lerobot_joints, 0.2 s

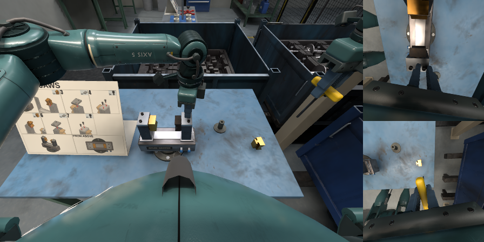R joints 100 73 -79 110 -80 108 -152, 392 -358 331, 0 0 -100, 18 -98 0, 16. L joints 95 10 -97 88 -85 84 -24, 441 -28 207, 0 0 -100, 98 -20 0, 16. Torso joints 406. Base. Head -1 51. Camera 106 -1 569, 63 -1 -77, -1 -100 0
{"right_j1.pos": 99.6, "right_j2.pos": 72.7, "right_j3.pos": -79.1, "right_j4.pos": 109.5, "right_j5.pos": -80.3, "right_j6.pos": 108.2, "right_j7.pos": -151.6, "right_grip.pos": 15, "left_j1.pos": 94.6, "left_j2.pos": 9.5, "left_j3.pos": -96.7, "left_j4.pos": 87.8, "left_j5.pos": -85.3, "left_j6.pos": 84.1, "left_j7.pos": -23.8, "left_grip.pos": 14, "t1.pos": 406.4, "forward.pos": 0.0, "left.pos": 0.0, "turn_left.pos": 0.0, "pan.pos": -0.6, "tilt.pos": 50.7}

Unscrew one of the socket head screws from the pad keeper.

{"right_j1.pos": 99.6, "right_j2.pos": 72.7, "right_j3.pos": -79.1, "right_j4.pos": 109.5, "right_j5.pos": -80.3, "right_j6.pos": 108.2, "right_j7.pos": -151.6, "right_grip.pos": 0, "left_j1.pos": 93.8, "left_j2.pos": 9.6, "left_j3.pos": -95.8, "left_j4.pos": 87.8, "left_j5.pos": -86.0, "left_j6.pos": 84.8, "left_j7.pos": -53.8, "left_grip.pos": 14, "t1.pos": 406.4, "forward.pos": -0.1, "left.pos": -0.1, "turn_left.pos": 0.0, "pan.pos": -0.6, "tilt.pos": 50.6}
